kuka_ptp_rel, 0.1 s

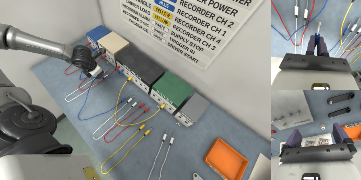R joints 8 83 -23 122 76 -81 35, 355 -446 957, 0 0 -100, 0 100 0, 94. L joints 36 104 -66 133 -115 53 48, 297 478 963, 21 6 -98, 11 -99 -4, 12. Torso joints 382. Base. Head 50 62. Camera 201 49 1512, 30 36 -88, 77 -64 0

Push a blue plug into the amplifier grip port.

R: PTP_REL {A1 -0.05, A2 0.04, A3 -0.01, A4 0.03, A5 0.01, A6 0.06, A7 0.03}
L: PTP_REL {A1 0.33, A2 2.03, A3 0.66, A4 -0.77, A5 2.94, A6 -0.38, A7 -3.25}
L: GRIP(0.0)
